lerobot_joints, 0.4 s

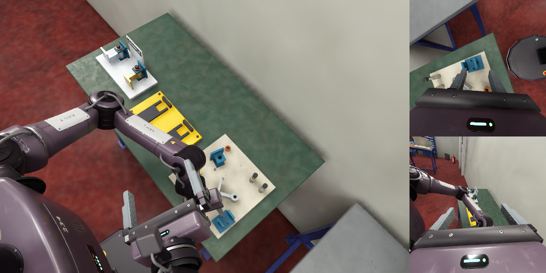R joints 71 48 -9 144 -74 18 -75, 319 -21 1462, 31 88 -36, 93 -20 30, 110. L joints 60 21 -78 99 -68 -28 -141, 431 -72 1009, 14 -37 -92, -89 36 -28, 51. Torso joints 888. Camera 289 -165 1929, 28 33 -90, 81 -59 4
{"right_j1.pos": 71.0, "right_j2.pos": 48.4, "right_j3.pos": -9.0, "right_j4.pos": 144.4, "right_j5.pos": -74.4, "right_j6.pos": 17.7, "right_j7.pos": -75.1, "right_grip.pos": 100, "left_j1.pos": 59.9, "left_j2.pos": 21.2, "left_j3.pos": -77.7, "left_j4.pos": 98.7, "left_j5.pos": -68.4, "left_j6.pos": -27.9, "left_j7.pos": -141.3, "left_grip.pos": 46, "t1.pos": 888.4}

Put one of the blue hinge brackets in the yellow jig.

{"right_j1.pos": 71.3, "right_j2.pos": 48.4, "right_j3.pos": -9.0, "right_j4.pos": 144.3, "right_j5.pos": -74.4, "right_j6.pos": 17.9, "right_j7.pos": -75.0, "right_grip.pos": 100, "left_j1.pos": 75.5, "left_j2.pos": 9.0, "left_j3.pos": -96.3, "left_j4.pos": 97.4, "left_j5.pos": -71.2, "left_j6.pos": -32.6, "left_j7.pos": -143.2, "left_grip.pos": 46, "t1.pos": 886.9}
